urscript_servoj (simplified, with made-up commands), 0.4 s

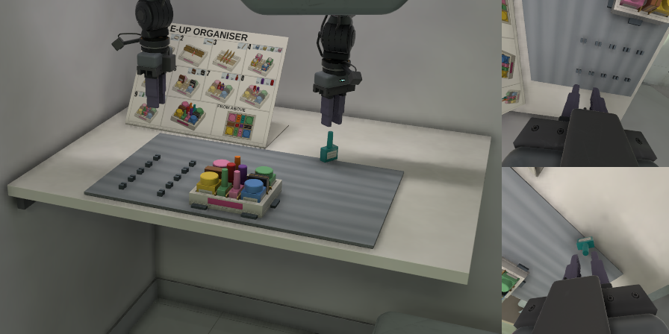R joints 75 30 -114 94 -59 -15 125, 418 -161 118, -1 0 -100, 47 -88 -1, 24. L joints 86 45 -119 101 -59 -9 27, 431 268 172, -1 0 -100, -89 46 1, 24. Torso joints 582. Base. Camera -1319 312 767, 90 -14 -40, -14 -99 3
right: servoj([1.3045, 0.5196, -1.9946, 1.6379, -1.0260, -0.2579, 2.1767])
right: rq_move(191)
left: servoj([1.4927, 0.7891, -2.0849, 1.7700, -1.0232, -0.1568, 0.4760])
left: rq_move(191)
set_torso([0.582])
set_base([0.000, 0.000, 0.0000])

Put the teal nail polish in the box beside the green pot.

right: servoj([1.2880, 0.5168, -1.9987, 1.6136, -1.0100, -0.2621, 2.1634])
set_base([0.000, 0.000, -0.0002])
